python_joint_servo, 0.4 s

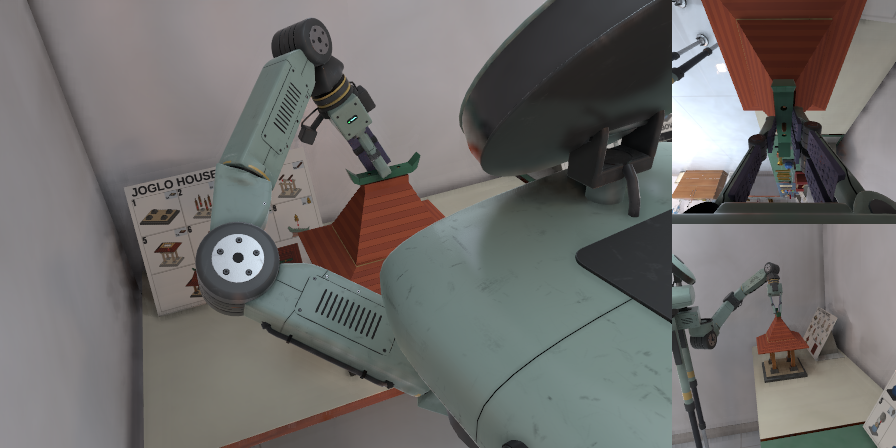R joints -57 113 59 91 42 100 -135, 645 -62 363, -7 -44 -90, 99 -15 0, 19. Torso joints 607. Base. Camera -87 332 768, 78 -32 -53, -43 -90 -10
arm.servo_j([-0.992, 1.972, 1.033, 1.592, 0.741, 1.741, -2.364])
arm.gripper.move(0.019)
torso.move(0.607)
base.move(0.000, 0.000, 0.000)

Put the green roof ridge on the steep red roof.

arm.servo_j([-0.991, 1.972, 1.034, 1.590, 0.741, 1.742, -2.363])
arm.gripper.move(0.040)
